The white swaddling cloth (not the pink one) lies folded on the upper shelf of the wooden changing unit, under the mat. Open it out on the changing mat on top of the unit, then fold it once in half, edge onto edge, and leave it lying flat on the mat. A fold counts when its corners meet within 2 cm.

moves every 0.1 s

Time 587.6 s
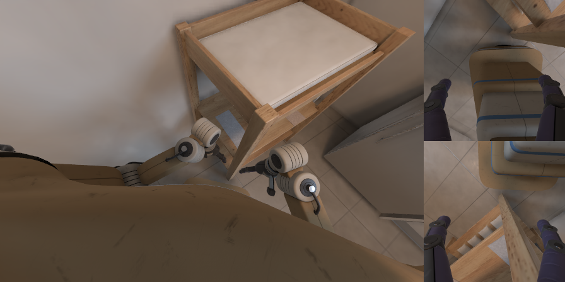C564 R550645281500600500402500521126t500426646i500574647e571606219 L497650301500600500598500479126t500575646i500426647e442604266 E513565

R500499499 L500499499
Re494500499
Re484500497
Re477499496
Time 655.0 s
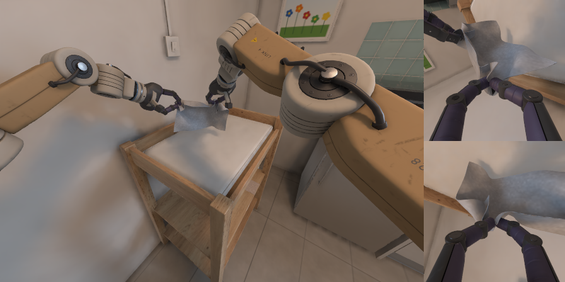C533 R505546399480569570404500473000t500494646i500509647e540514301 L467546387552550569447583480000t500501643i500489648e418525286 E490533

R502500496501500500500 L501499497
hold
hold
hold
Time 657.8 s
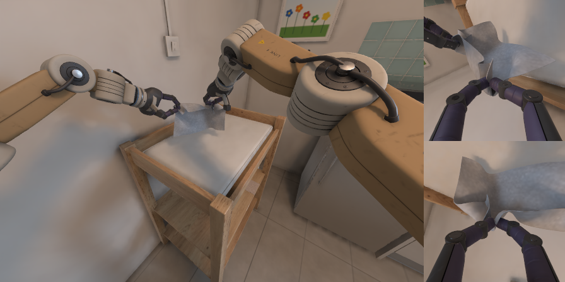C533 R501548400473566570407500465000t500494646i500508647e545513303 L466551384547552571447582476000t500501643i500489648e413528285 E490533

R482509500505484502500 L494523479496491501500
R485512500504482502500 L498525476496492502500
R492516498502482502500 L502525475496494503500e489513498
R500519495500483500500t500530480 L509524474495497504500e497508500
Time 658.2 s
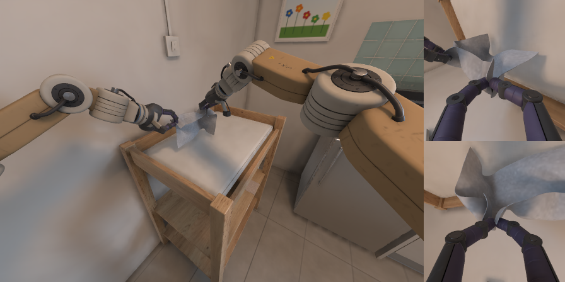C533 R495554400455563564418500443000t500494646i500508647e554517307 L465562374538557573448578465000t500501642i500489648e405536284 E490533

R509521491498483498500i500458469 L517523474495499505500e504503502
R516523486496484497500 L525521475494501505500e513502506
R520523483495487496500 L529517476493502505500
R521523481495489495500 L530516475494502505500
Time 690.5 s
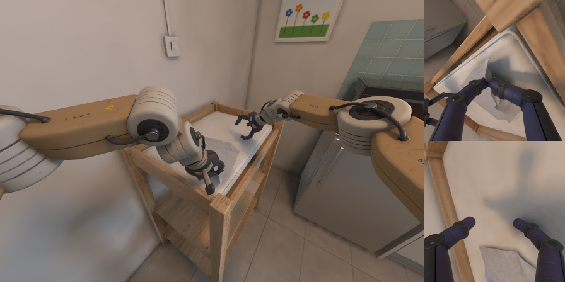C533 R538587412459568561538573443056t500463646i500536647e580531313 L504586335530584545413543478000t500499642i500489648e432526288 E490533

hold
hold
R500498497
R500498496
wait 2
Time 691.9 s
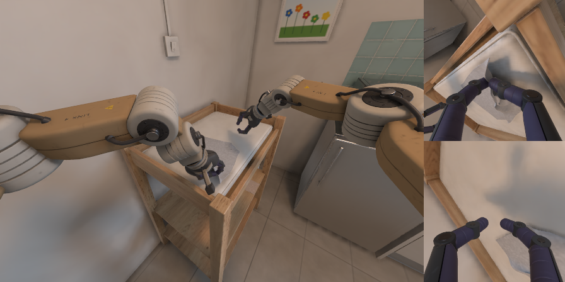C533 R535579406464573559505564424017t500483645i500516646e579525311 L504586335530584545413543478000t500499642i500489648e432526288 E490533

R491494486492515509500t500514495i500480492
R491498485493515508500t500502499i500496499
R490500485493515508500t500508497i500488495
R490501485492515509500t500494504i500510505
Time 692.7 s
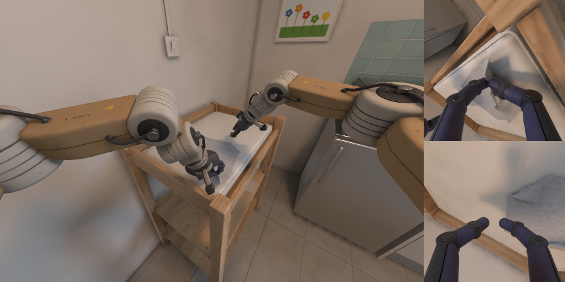C532 R527580395471577557455542421014t500484646i500515647e580524311 L504586335530584545413543478000t500499642i500489648e432526288 E490533

R490501485492515509500
R490501485492515509500
R489500485493515508500e491500501
R489500485493515508500e490499501
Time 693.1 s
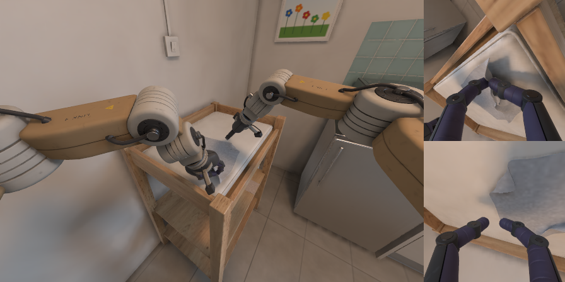C532 R523581389474579555433526431014t500484646i500515646e579524311 L504586335530584545413543478000t500499642i500489648e432526288 E490533

R490501485493515508500e491500501
R490505486493515508500
R490509486493516509500
R491513486494515508500
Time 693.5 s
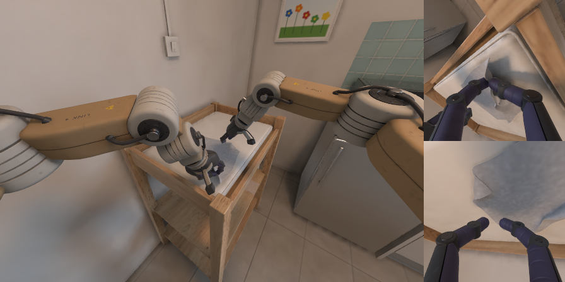C532 R519584384476581553416510446014t500484646i500515646e577525312 L504586335530584545413543478000t500499642i500489648e432526288 E490533

R492515487494514507500
R493517489495512506500
R494517492497509504500
R497516495
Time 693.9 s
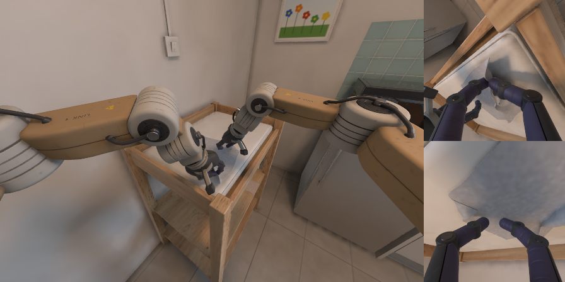C532 R516592381478583551408500460014t500484646i500515646e575530313 L504586335530584545413543478000t500499642i500489648e432526288 E490533

R499513497499501501500
R500507498
R499501498500500500500
R499499498
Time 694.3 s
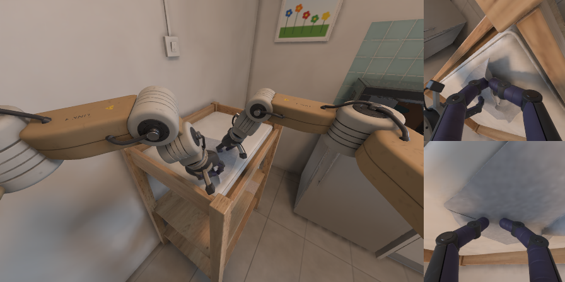C532 R516595380478583551408500460014t500484646i500515646e576532313 L504586335530584545413543478000t500499642i500489648e432526288 E490533

hold
Rt500497500i500503500
R501500499
R503501500t500493500i500505500
R504500500t500493501i500505500
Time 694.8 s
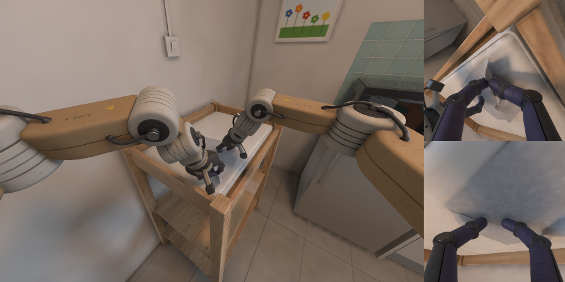C532 R517595381477583551408500460022t500480645i500519646e576532313 L504586335530584545413543478000t500499642i500489648e433526288 E490533

R504500500t500491501i500507500
R504500500t500492501i500506500
R504500500t500490500i500508500
R505500500i500504500
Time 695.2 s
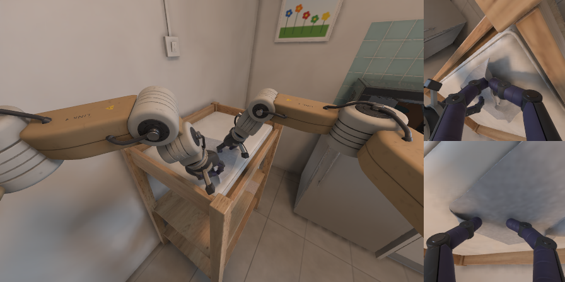C532 R519595381478583551408500460038t500472646i500526646e577532313 L504586335530584545413543478000t500499642i500489648e433526288 E490533

R505500501t500491500i500505500
R504500500t500493501
R504500500t500493501i500505501
R504500500
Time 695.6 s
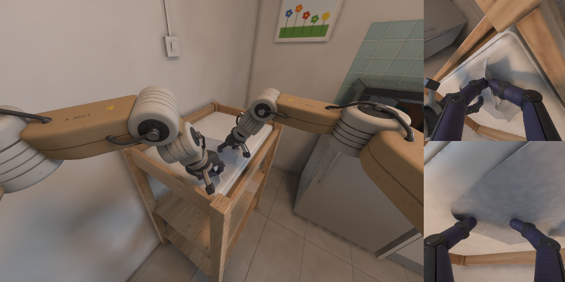C532 R520595382477583551408500460050t500465646i500532647e578533313 L504586335530584545413543478000t500499642i500489648e433526288 E490533

R505500501t500493500i500507500
R505500501i500506500
R504500501t500494500i500507500
R503500500i500505500
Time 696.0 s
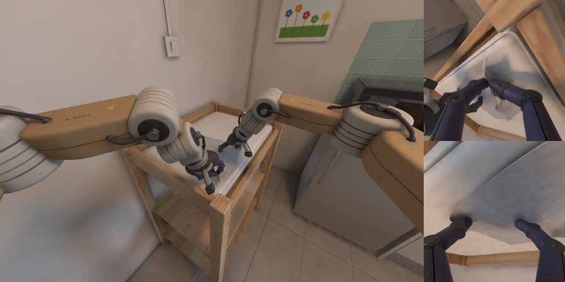C532 R522595383477583551408499460064t500458646i500539646e579533313 L504586335530584545413543478000t500499642i500489648e432526288 E490533

R503500500t500495500i500507500
R504500500
R504500500t500495500i500507500
R503500500
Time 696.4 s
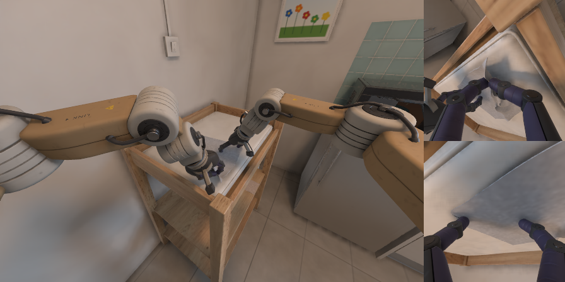C532 R523595383477583551408499460075t500454646i500545646e580533313 L504586335530584545413543478000t500499642i500489648e432526288 E490533

R503500500t500494500i500507500
R504500500
R504500500t500494500i500507500
R503499500
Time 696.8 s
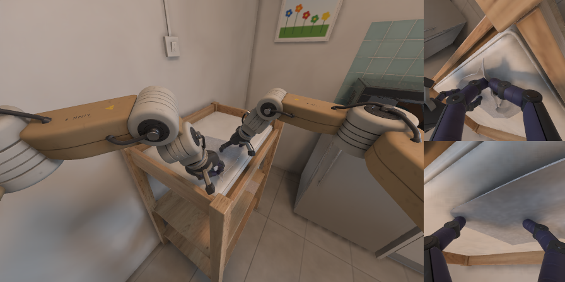C532 R525595384477583551408499460086t500448646i500551646e581533313 L504586335530584545413543478000t500499642i500489648e432526288 E490533

R503500500t500495499i500506499
R504500500
R504499500t500494499i500506500
R504499500t500495500
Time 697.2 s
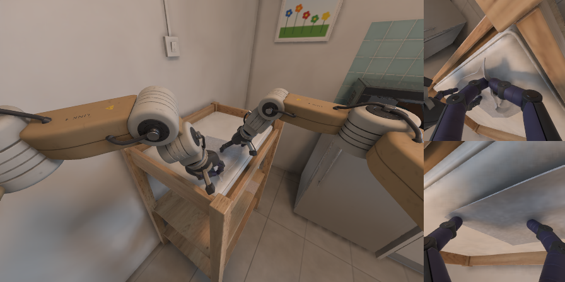C532 R527595385478583551408500460098t500443645i500558646e582533313 L504586335530584545413543478000t500499642i500489648e432526288 E490533

R503499500t500494500i500505500
R503500500t500498500i500502500
R503500500t500497500i500504500
R503499500i500502501
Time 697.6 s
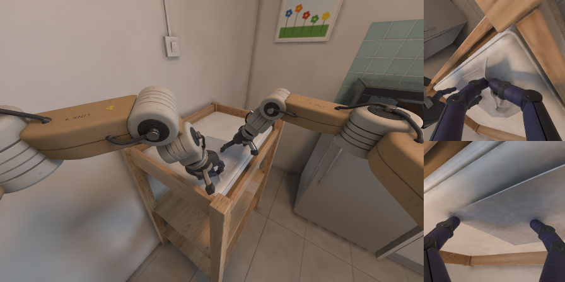C532 R528596385478583551408500460105t500440645i500562646e583533313 L504586335530584545413543478000t500499642i500489648e432526288 E490533

R504500500t500494501i500504501
R503500500
R503500500
Rt500501500
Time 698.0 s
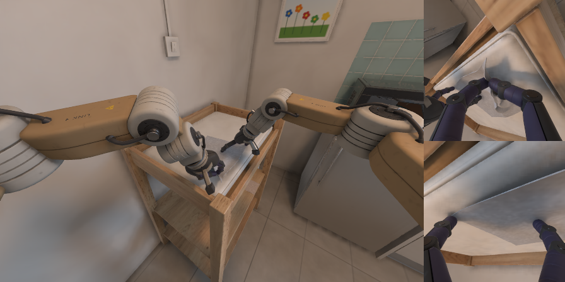C532 R530595386478583551408500460114t500436646i500567646e584533313 L504586335530584545413543478000t500499642i500489648e432526288 E490533

R501500499t500509501i500489502
Rt500516501i500478503
Rt500523501i500466502
Rt500516501i500475502
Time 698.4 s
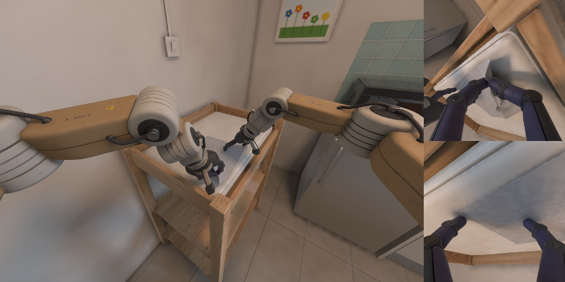C532 R529595386477583551408499460077t500453647i500547649e584533313 L504586335530584545413543478000t500499642i500489648e432526288 E490533

Rt500505500i500489500
Rt500500499i500498499
Rt500500499
Rt500502499i500498498
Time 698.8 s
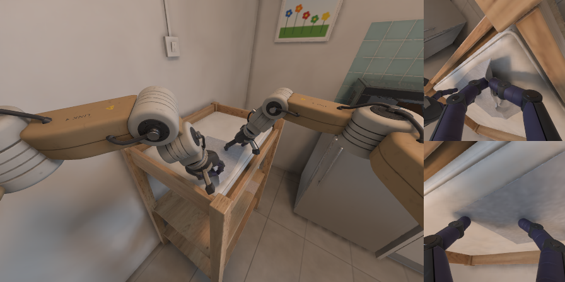C532 R530595386477583551408499460071t500457646i500545648e584533313 L504586335530584545413543478000t500499642i500489648e432526288 E490533

Rt500503499
Rt500504499i500497499
Ri500497500
Rt500503500
hold
Ri500498500 Lt500482488i500542469
Lt500495496i500526483
Lt500512503i500503495
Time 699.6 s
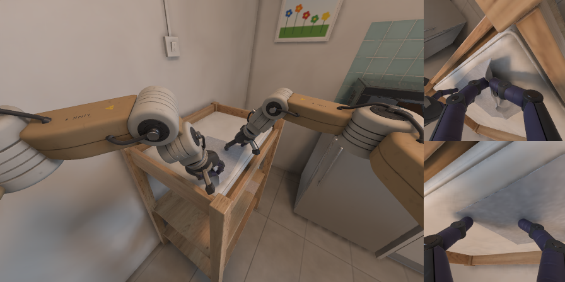C532 R530595386477583551408499460067t500460646i500544647e584533313 L504586335530584545413543478000t500501641i500489648e432526288 E490533

Lt500519504i500492498
Lt500521505i500492498
hold
Ri500499500 Lt500503501i500496501
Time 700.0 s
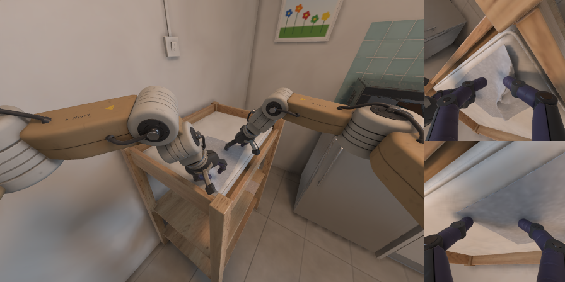C532 R530595386477583551408499460067t500460646i500544646e584533313 L504586335530584545413543478024t500522646i500481646e432526288 E490533

hold
L497495496501501501500t500499500i500498500e499495499
L491488489501503502500t500501500e493484496
L488481487501506504500i500499500e491476493
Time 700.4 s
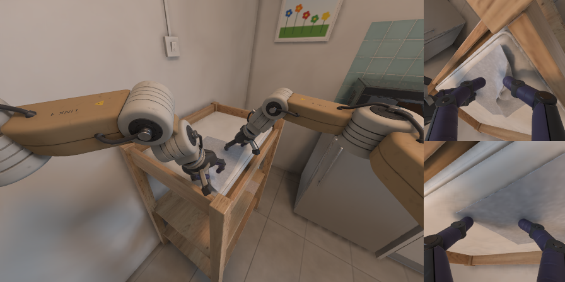C532 R530595386477583551408499460067t500460646i500544646e584533312 L502584333530584546411542480025t500521646i500479646e431523287 E490533

L490478492501510507500e497473491
L492478499501513509500e502473490
L492482503502514509500
L492487505502514509500
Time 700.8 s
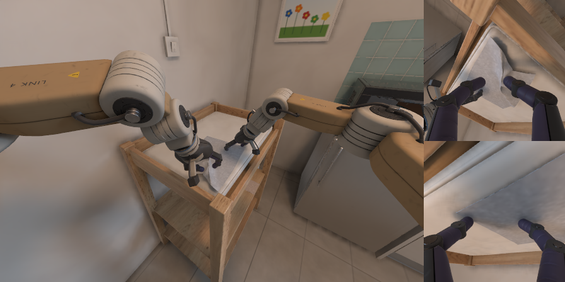C532 R530595386477583551408499460067t500460646i500544646e584533313 L498576333527586542405530500026t500522646i500479647e430512283 E490533

L491492507503514509500
L491495508503514508500
L490496508503514507500
L490496508503514508500
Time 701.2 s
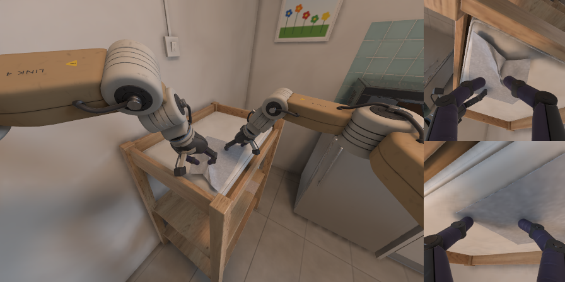C532 R530595386477583551408499460067t500460646i500544646e584533313 L494574336525588540404518521026t500522646i500479647e430510282 E490533

L490496508504514508500
L491496508504514508500
L491496507503514507500
L491496507503513507500
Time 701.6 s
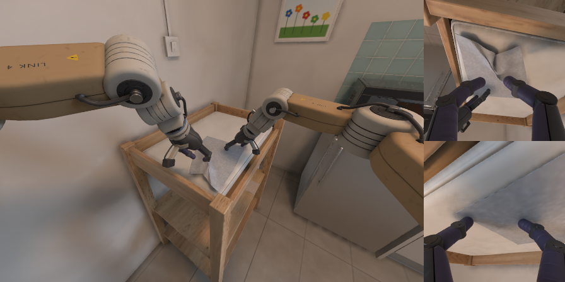C532 R530595386477583551408499460067t500460646i500544646e584533313 L490573340524589539409506542026t500522646i500479647e430508281 E490533

L493496505503511506500
L495497503502507504500
hold
hold
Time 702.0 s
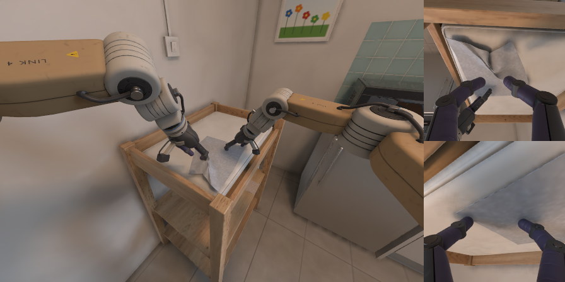C532 R530595386477583551408499460067t500460646i500544646e584533313 L489572342523589539413500550026t500522646i500479647e430507281 E490533

L499499499500500500500
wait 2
R498489494500495499500 Lt500495500i500505500
R496479488500490499500 L499500499
R492475478502486498500t500499500 L498504501500496500500t500495500i500505500
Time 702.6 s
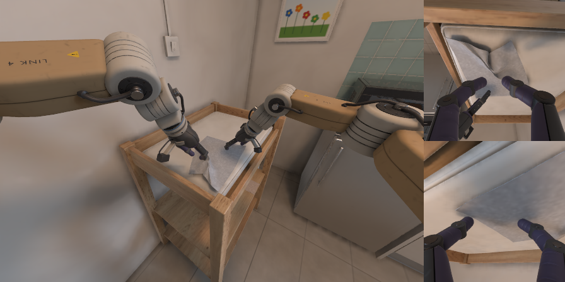C533 R529591384475583550411500454065t500461646i500543646e586531312 L489572342523589539413501550019t500518646i500482647e430507281 E490533

R488480467503484496500t500496500 L497510505500491500500t500495500i500505500
R486484459503483495500t500495500i500501500 L497516509501487500500t500495500i500505500
R485489455503483495500 L496519511501485500500t500496499i500505498
R485491454504483495500 L496520510500486500500t500490496i500516494
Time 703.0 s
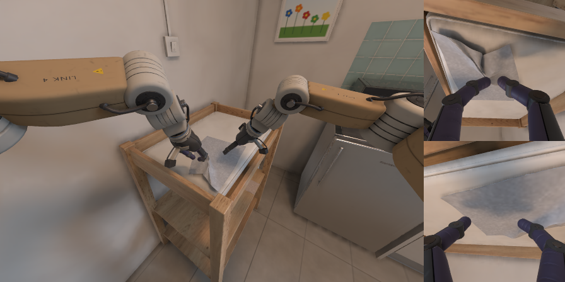C532 R524585368468582547425509434070t500457646i500543646e592527309 L488579346516589542406500534008t500512646i500488646e435511283 E490533

R484493455504483494500 L496519509500487500500t500496498i500505498
R483500457503484494500e499494499 L497518506501490500500t500494497i500509496
R483508462503486495500e495498501 L497518503501494500500t500504502i500495503
R485514471502491496500 L498518502
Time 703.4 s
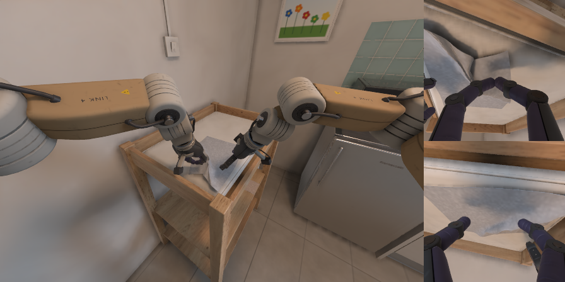C532 R518585353465582545441518421071t500456646i500543646e593525309 L486587350510589544402500521000t500508644i500494644e439517285 E490533

R490517482501495498500 L499517500500499500500t500503502
R495516492500497499500 L499514499
R498514496 L498512499
R499508498 L493507501501504500500
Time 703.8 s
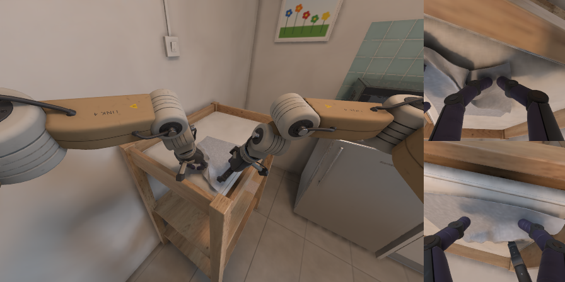C532 R515593346464583544447521418071t500456646i500544646e592529310 L486595350509589544402500519005t500511646i500490647e439521286 E490533

L487502502500508500500
L483500503500510499500
L482500503500510499500
Ri500502501 L483500503500509500500t500501500e484498499
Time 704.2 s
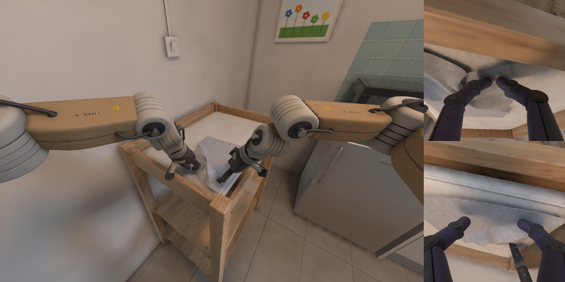C532 R514593347464583543447520417070t500456646i500543646e592529310 L480595352515589543405501532005t500511646i500489647e430521287 E490533

L483500504500509500500
Ri500503501 L483500505500510500500
L483500506500509500500
L484500506500508500500i500500499
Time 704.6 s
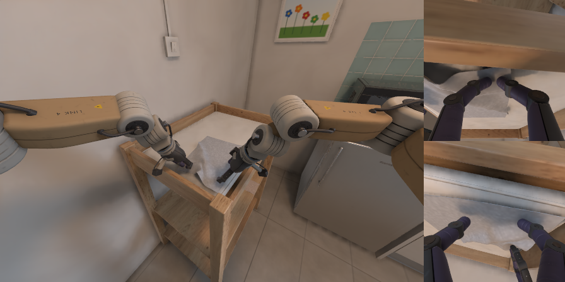C532 R514593347464583543447520417070t500456646i500543646e592529310 L474595355520589541410501544006t500511646i500489647e424521286 E490533

L484500506500509500500
Ri500504500 L485499506500509500500
L487499505500507500500
Ri500504501 L491499503500504500500
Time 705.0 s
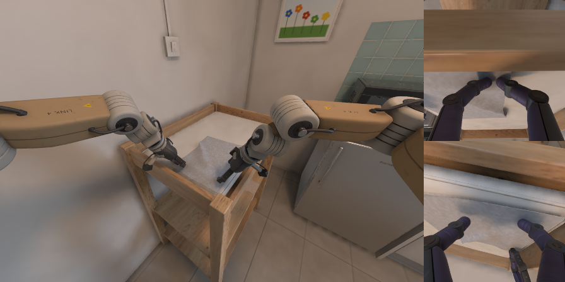C532 R515593347464583543447520417070t500456646i500543646e592529310 L468595358525589538416501555005t500510645i500489646e420521286 E490533

Ri500504501 Lt500497499i500505498
Lt500496498i500508497
Ri500505501 Lt500497499i500506498
Lt500503502i500496502
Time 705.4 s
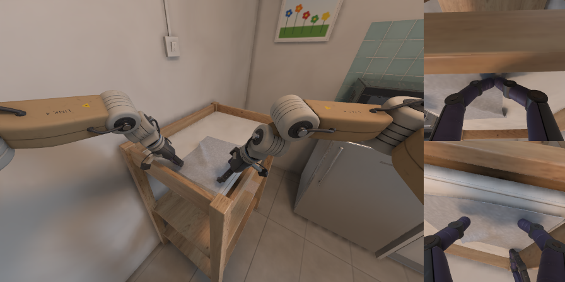C532 R515593347464583543447520417070t500456646i500543647e592529310 L467595358526589537417501556000t500508644i500493644e420522286 E490533

hold
Li500496502
Ri500506500 Lt500503501
R499499499500500500500 Lt500503501
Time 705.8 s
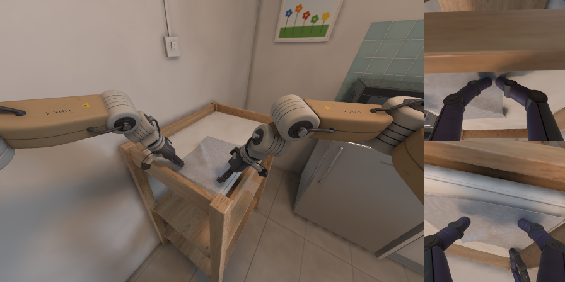C532 R515593347464583543447520417070t500456646i500543647e592529310 L468595358526589537417500556004t500510646i500489646e420522286 E490533

Lt500503501
Lt500503501
R500499498 Lt500503501
Ri500503500 Lt500503501
Lt500503501
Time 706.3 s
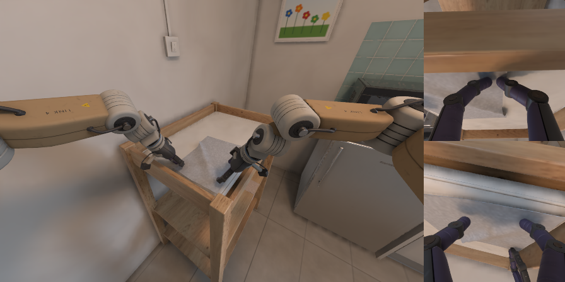C532 R515593346463583543447519417073t500456646i500546647e592529310 L468595358526589537417500556005t500511646i500489647e420521286 E490533

R500499499501500499500i500502500 Lt500503501
R500500499 L499498499
Ri500501500 Lt500503501
hold
R500499499500500500500i500500501 Lt500499500
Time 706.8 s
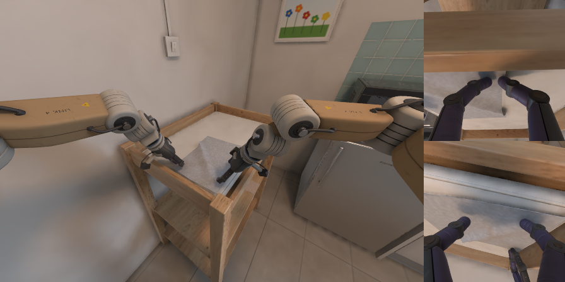C532 R515593347464582543447520417073t500456646i500546647e592529310 L467595358526589537417501556008t500513647i500489647e420521286 E490533

Ri500500501
Ri500499500 Lt500498499
hold
hold
R499499499501500499500i500499500
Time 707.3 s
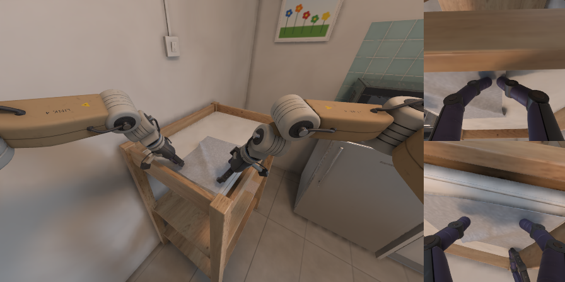C532 R515593346463583543447520417073t500456646i500546647e592529310 L468595358526589537417501556006t500511646i500489647e420521285 E490533

R499500499i500498500 L500498498
R500500499501501499500
hold
Ri500498500
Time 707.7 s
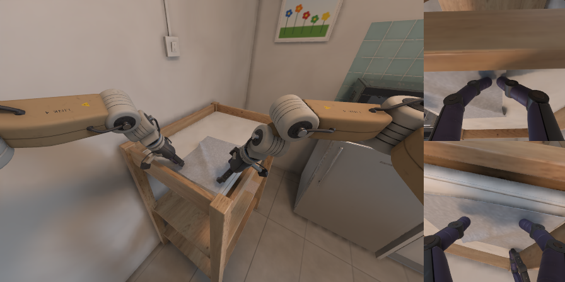C532 R515593347464583544447521418072t500456646i500545646e592529310 L468595358526589537417501556006t500511646i500489647e420521286 E490533

hold
R499499500500500500500t500506500i500493500
R498493501497500503500t500512500i500488500
R497487503493502506500t500512500i500488500
R495482509490505508500t500503500i500495500
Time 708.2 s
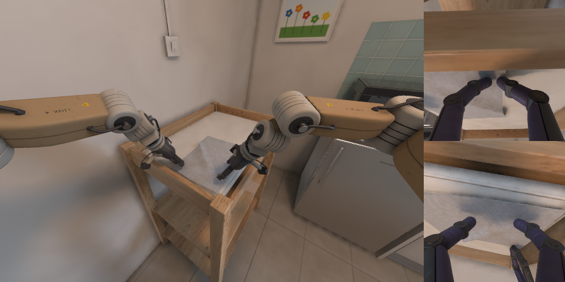C532 R514591347461583540445514418052t500466646i500535646e593529309 L468595358526589537417501556006t500511646i500489647e420521285 E490533

R493481518490508509500t500513497i500480495
R490485532495511507500t500504499i500494499
R488493543500515504500t500513497i500482496
R487497549503517503500t500495502i500507503
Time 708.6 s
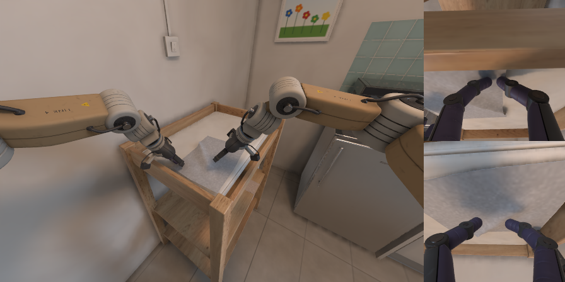C532 R510585360459583539432501427030t500475644i500522644e587528311 L468595358525589537417500556006t500511646i500489647e420521285 E490533

R487498551504518503500t500494502i500508502
R488498550504518502500
R488498549504517502500
R490501543504515502500
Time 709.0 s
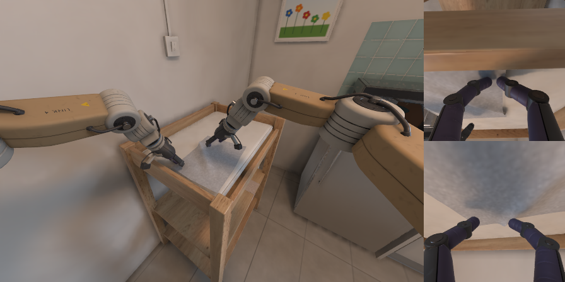C533 R506585380466580549417500444042t500470646i500529646e570529313 L468595358526589537417500556006t500511646i500489647e420521285 E490533

R492506535504512501500
R496511524503508501500 L500500498
R499515515502504500500 L500501498
R500517509502502500500
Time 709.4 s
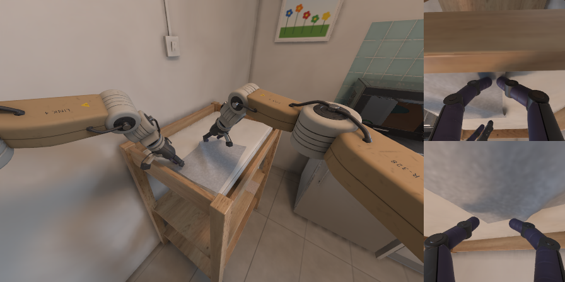C533 R503590395473578556410500457044t500470646i500530646e555533312 L468595358526589538417501556006t500511646i500489647e420521285 E490533

R501516506 L500500499
R504509505502502500500 L500500500
R506502504501503500500 L500500502t500500501
R508499504501503500500 L500500503
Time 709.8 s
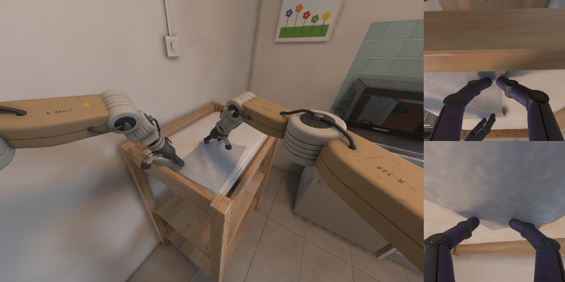C532 R504595399474577558409500459044t500470646i500530646e551536311 L468595358526589537417501556005t500511646i500489646e420522286 E490533

R508499504501503500500 L500500503t500501501
R507499504501503500500 L500500503
R507497504501503501500 L500498503t500503501
R505486501501503500500 L501488501
